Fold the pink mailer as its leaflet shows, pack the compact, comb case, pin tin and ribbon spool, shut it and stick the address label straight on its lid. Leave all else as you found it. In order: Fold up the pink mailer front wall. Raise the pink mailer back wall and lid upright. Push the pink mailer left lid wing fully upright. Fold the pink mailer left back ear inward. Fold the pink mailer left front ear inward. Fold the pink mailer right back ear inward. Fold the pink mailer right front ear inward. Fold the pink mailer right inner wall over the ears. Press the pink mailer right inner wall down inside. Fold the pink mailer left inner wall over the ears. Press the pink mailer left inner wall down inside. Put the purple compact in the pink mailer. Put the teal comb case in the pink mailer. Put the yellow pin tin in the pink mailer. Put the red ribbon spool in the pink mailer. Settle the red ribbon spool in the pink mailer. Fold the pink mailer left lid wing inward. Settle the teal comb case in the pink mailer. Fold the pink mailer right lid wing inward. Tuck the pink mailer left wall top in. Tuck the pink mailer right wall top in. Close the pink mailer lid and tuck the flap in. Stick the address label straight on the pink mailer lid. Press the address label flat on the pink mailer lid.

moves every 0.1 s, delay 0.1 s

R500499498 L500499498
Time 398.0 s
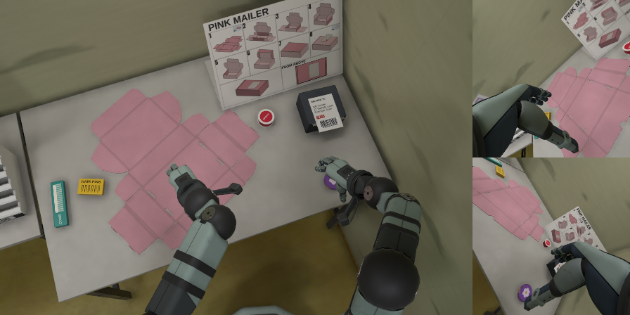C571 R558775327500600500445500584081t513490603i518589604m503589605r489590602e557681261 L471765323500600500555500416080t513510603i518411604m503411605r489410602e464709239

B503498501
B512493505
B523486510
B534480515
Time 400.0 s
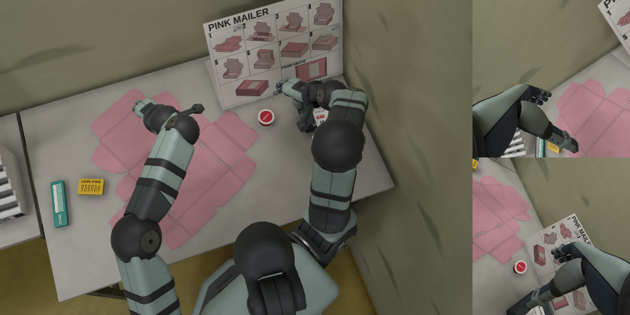C571 R534775382500600499434501575081t513490603i518589604m503589605r489590602e542681316 L449765366500600499566499425080t513510603i518411604m503411605r489410602e453709282

hold
R500499498 L500499497
Li499500500m500510501r500506501
Li497500500m500537490r500528499
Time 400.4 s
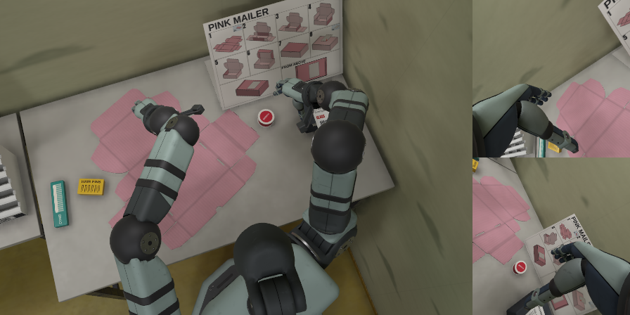C571 R535775381500600499434500575081t513490603i518589604m503589605r489590602e542681316 L449765365500600500566500425080t513510603i518411604m503413606r489411602e453709282

L500500499i496500500m501549469r501552479
Li496500500m502536462r502546457
Lm501515472r500525460
hold
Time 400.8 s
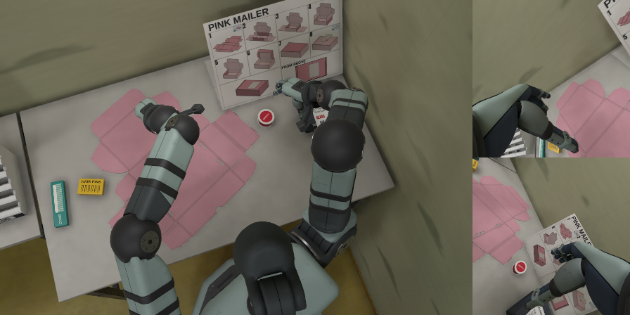C571 R535775382500600499434501575081t513490603i518589604m503589605r489590602e542681316 L449765365500600500566500425061t513510603i513411604m505462569r491467565e453709282

Lm500502494r501501493
Lm500500496r501499496
R495503497500498500500t500503501i500497501m500497500r500497500e493503505 L502504494t500497501i500507502r500499497
R484511494500495500500t500506501i500494501m500493500r500493500e479508512 L505513485500501500500t500494501i500511497r500499498
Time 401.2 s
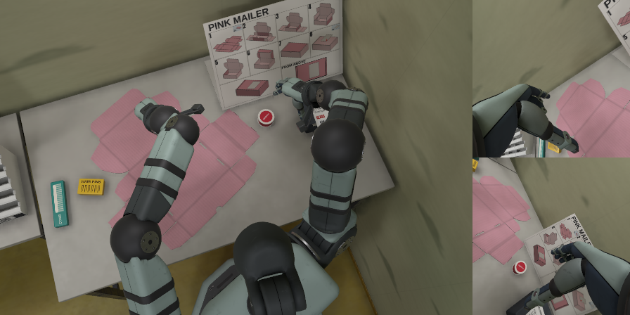C571 R534775381500600499434500575081t513490603i518588604m503589605r489589602e541681317 L449765365500600500566500425059t513510603i513413604m505463563r492466556e453709281

R474517491500492500500t500509501i500491501m500491500r500491500e468513518 L508520478t500492500i500513493
R471520490500490500500t500510500i500490500m500490500r500490500 L509523476500501500500t500490495i500510488
R472520491500490500500t500510500i500490500m500489500r500490500e482512516 L511523477500501500500t499489490i500508490
R475519491500491500500t500511500i500490500m500489500r500489500 L512523478500501500500t500489487i501509494e494497495
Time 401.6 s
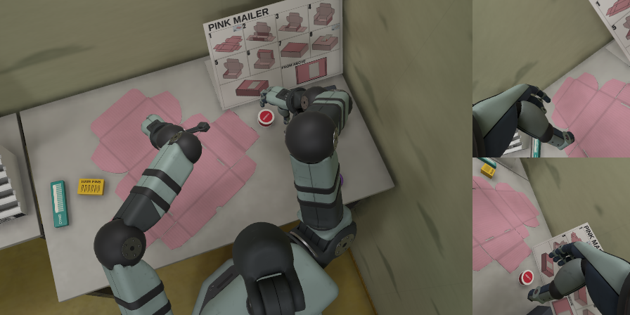C571 R522784378501600499424501565061t513502605i518575605m503576605r490577602e530686323 L453775356500600500564500424038t513497600i513430594m505463562r492466556e446708279

R475518490500491501500t500511500i500490500m500489500r500489500 L512523477500501500500t500490491i500503498
R474517489501490501500t500511500i500490500m500490500r500490500 L510523476500501500500t500491495i500502499
R473518489501490500500i500497500m500498500r500495500 L509525475t500497499i500503500
R473518490500490500500t500498500i500499500m500499500r500499500 L508525476500501500500t501497500
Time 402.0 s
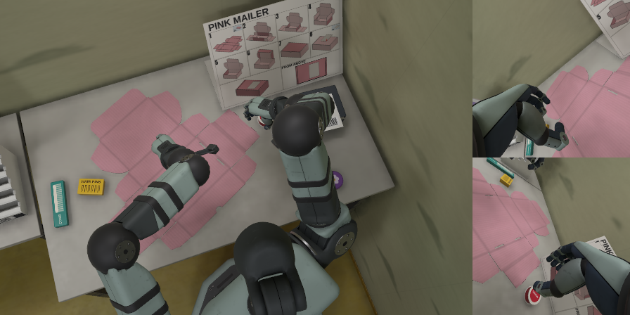C571 R513791375500600500417500555038t513514605i518565606m503565605r490565602e526689326 L457784348500600500563500423025t513486591i513434592m505463562r492466556e444707277

R474519491500491500500t500499500i500498500m500497500r500498500 L509524478t500498499i500503499r500500499
R475520491500491500500t500502500m500499500 L511524478500501500500t500501500i500501500r500500499
R475520490500490500500t501515497i500492498m500497499e489514512 L512523477500502500500t500501500i500501500r500501500
R474519491500490501500t500502500i500499500m500499500 L512523475t500498499i500504499m500500499r500500499
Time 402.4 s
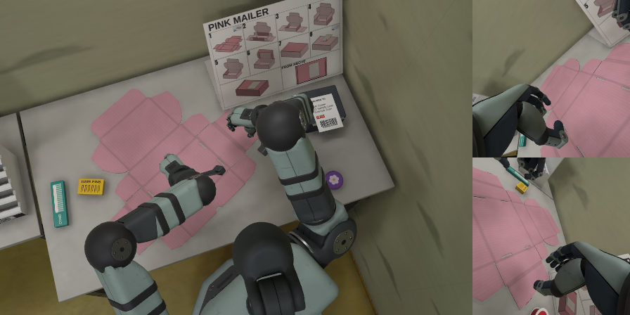C571 R500801371501600499409501541031t513518604i518561605m503563605r490563602e519695332 L462796337499600500562500421023t513486591i514437591m505463562r492466555e442710279

R474519493501491501500t500498500 L511523474t500499500i500499500m500501500r500500501
R473519492500491500500 L510523475500501500500
R472519491500491500500 L510524475r500500501
R472519490500490500500 L510524476499501500500
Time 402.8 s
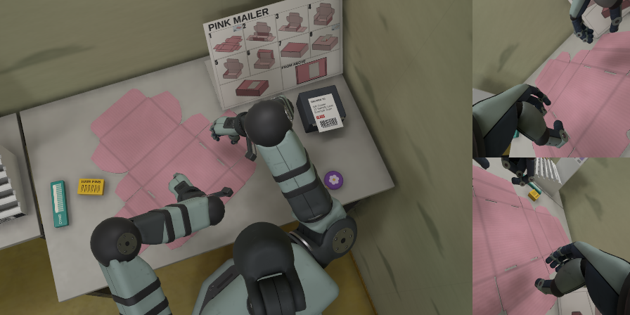C571 R489809368500600499404501529033t513516604i518562606m503563605r490563602e513702335 L466806327499600500561500421021t513485591i514437591m505464562r492466556e444713282

R472519490501490500500 L510523476
R472518491501491500500 L510523477500501500500
R472519491500491500500 L511524477
R472520491500490501500 L511523477500502500500
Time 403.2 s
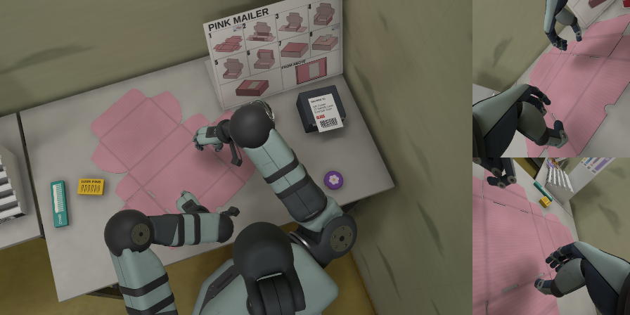C571 R478817365501600500401501516033t513516604i518562606m503563605r490563602e507708336 L470815319500600500560500420022t513485591i514437591m505464562r492466556e448717286

R477516493500492501500 L509518481e510516510
R488507497 L505509490
R497501498
hold
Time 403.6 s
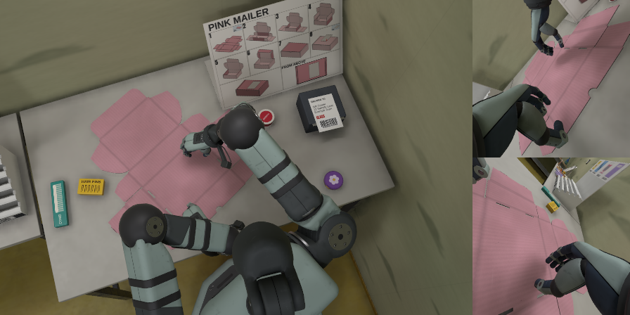C571 R470822364500600499400500507033t513516604i518562606m503563605r490563602e503715337 L473822313499600500558500419022t513485591i514437591m505464562r492466556e454723290

hold
hold
L500500498
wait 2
R501498498 L500499498
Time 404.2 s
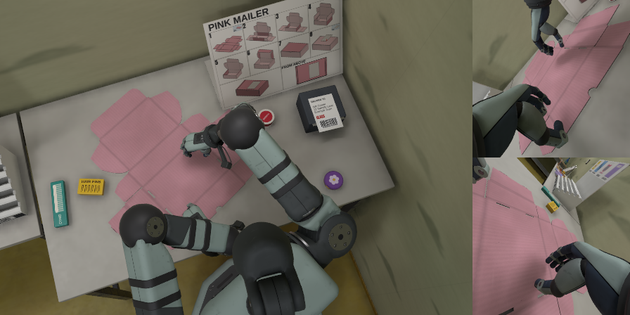C571 R470822363500600499400500508033t513516604i518562606m503563605r490563602e503715337 L473822313499600500558500419022t513485591i514437591m505464562r492466556e454723290

hold
R500499499
hold
Le493506501
Le487512501
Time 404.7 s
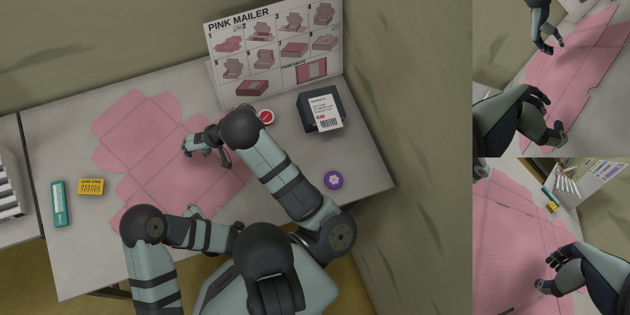C571 R471822363500600499400500508033t513516604i518562606m503563605r490563602e503714337 L473822313499600500558500419022t513485591i514437591m505464562r492466556e453724290

Le485516502
R500503498500500499500 L501504499502500501500
R499509498500500498500 L501511500503500502500
R500514498500500497500 L501514500503500502500
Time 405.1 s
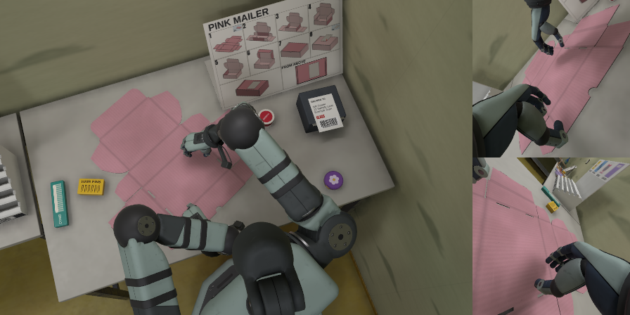C571 R470823363501600499400501508033t513516604i518562606m503563605r490563602e502716338 L473823313499600501559502419022t513485591i514437591m505464562r492466556e452729292

R500514498 L501508500e503511504
R500509498501499499500
R499503498501499499500 L499500498501500500500
hold
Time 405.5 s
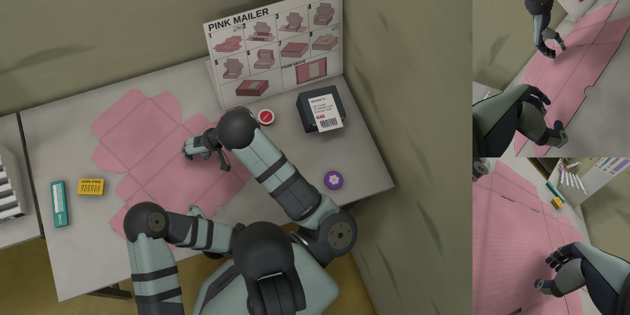C571 R471828363504600500400504507033t513516604i518562606m503563605r490563602e500719338 L473826313498600503558504419022t513485591i514437591m505464562r492466556e453732293

hold
R501499499
R501501499
R500504499
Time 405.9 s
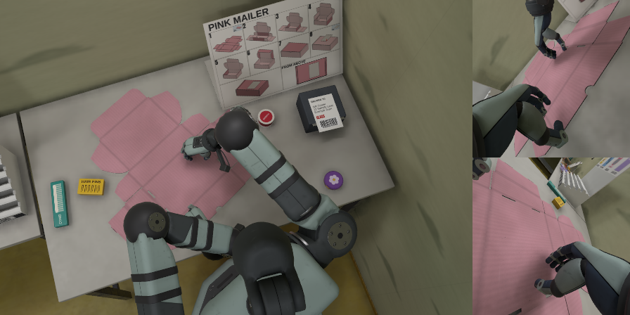C571 R471828363504600500400504507033t513516604i518562606m503563605r490563602e500719338 L473826313497600504558504419022t513485591i514437591m505464562r492466556e453732293

R500505499
R500505499
R500506499
R500506498
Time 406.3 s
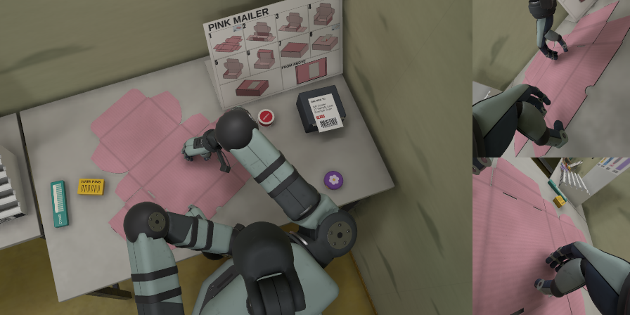C571 R471831363504600500400504507033t513516604i518562606m503563605r490563602e500721339 L473826313497600504558504419022t513485591i514437591m505464562r492466556e453732293

R500505498
R501505499
R501506499i500501500
L500500500
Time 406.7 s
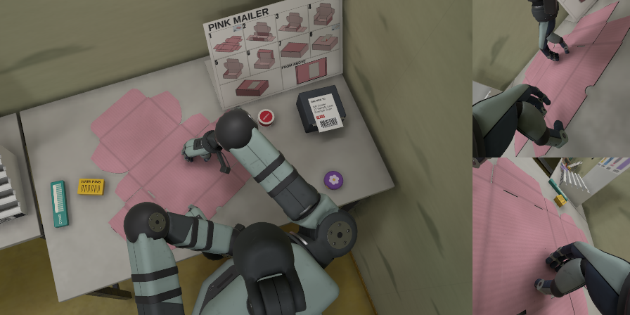C571 R470832363503600500400503507033t513516604i518561605m503562605r490563602e500722340 L473826313497600504558505419022t513485591i514437591m505464562r492466556e453732293

R502506499i500502500
hold
Ri500503501
hold
Ri500504501
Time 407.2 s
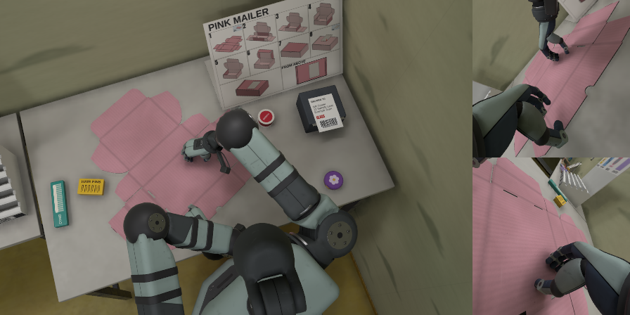C571 R470832363502600500400502507032t513516604i518561605m503561605r490563602e500722340 L473826313497600504558504419022t513485591i514437591m505464562r492466556e453732293

Ri500504501m500502501
hold
Ri500505501 L499503498501503500500
L499508497502508501500
L499511496502511501500
L499513496502512501500
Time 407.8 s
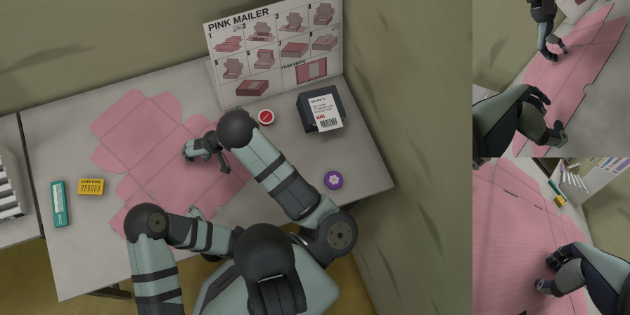C571 R470832363502600500400502507032t513516604i518561605m503562605r490563602e500722340 L473828312497600506552506415022t513485591i514437591m505464562r492466556e453734293

Ri500505501 L498513496502512502500
Ri500506502m500502502 L498513495503511502500
L498509496502508501500
hold
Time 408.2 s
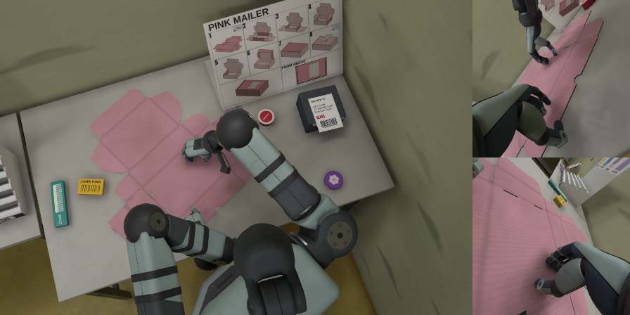C571 R470832363502600500400502507032t513516604i518561605m503562605r490563602e500722340 L472834311496599510537511408022t513485591i514437591m505464562r492466556e452739294

hold
hold
R501506499i501507500
L500500500
Rm499502500
